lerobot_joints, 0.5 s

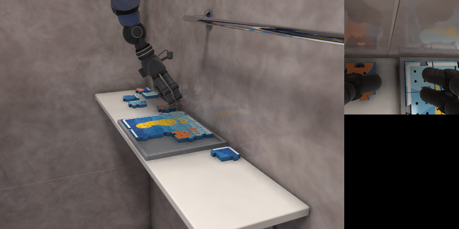R joints 112 11 -123 103 -68 -11 -87, 829 -12 55, 43 -17 -89, -8 -98 15, 53, tips 0 -38 162, 15 36 163, -15 37 164. Torso joints 580. Base. Camera 393 -1073 403, 36 87 -33, 92 -38 0
{"j1.pos": 111.8, "j2.pos": 10.6, "j3.pos": -123.0, "j4.pos": 103.1, "j5.pos": -68.0, "j6.pos": -11.0, "j7.pos": -87.5, "grip.pos": 35, "thumb_x.pos": 0.0, "thumb_y.pos": -38.4, "thumb_z.pos": 162.0, "index_x.pos": 15.2, "index_y.pos": 36.4, "index_z.pos": 163.4, "middle_x.pos": -15.2, "middle_y.pos": 36.9, "middle_z.pos": 164.0, "t1.pos": 579.7, "forward.pos": 0.0, "left.pos": 0.0, "turn_left.pos": 0.0}

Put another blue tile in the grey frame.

{"j1.pos": 110.7, "j2.pos": 7.3, "j3.pos": -123.1, "j4.pos": 101.6, "j5.pos": -68.7, "j6.pos": -13.8, "j7.pos": -84.9, "grip.pos": 34, "thumb_x.pos": 0.0, "thumb_y.pos": -38.2, "thumb_z.pos": 161.7, "index_x.pos": 15.2, "index_y.pos": 35.9, "index_z.pos": 163.4, "middle_x.pos": -15.2, "middle_y.pos": 37.0, "middle_z.pos": 163.9, "t1.pos": 579.7, "forward.pos": 0.0, "left.pos": 0.0, "turn_left.pos": 0.0}
